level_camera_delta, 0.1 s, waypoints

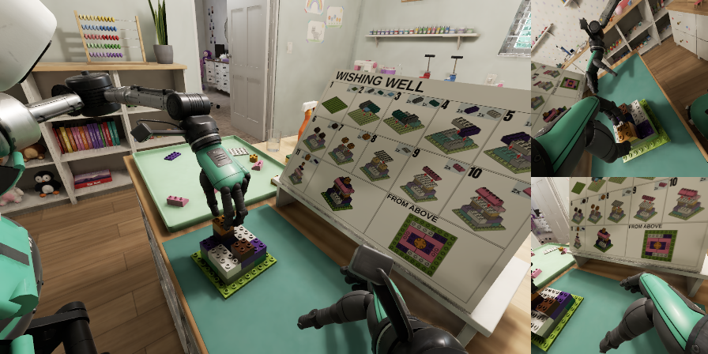R 109 329 233, -49 72 50, 72 0 70, 96, tips 15 -12 123, 21 106 124, 4 106 125, -13 107 122, -28 104 102. L -74 298 377, 2 100 -1, -71 2 70, 36, tips 14 -20 124, 25 -71 126, 7 -71 125, -10 -43 56, -22 -42 51. Camera 393, 2 48 88, 100 -4 0

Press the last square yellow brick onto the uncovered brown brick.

R500500500499500499500 L500489500500500501502t501500500i499497500m500499500r500502506l500502505
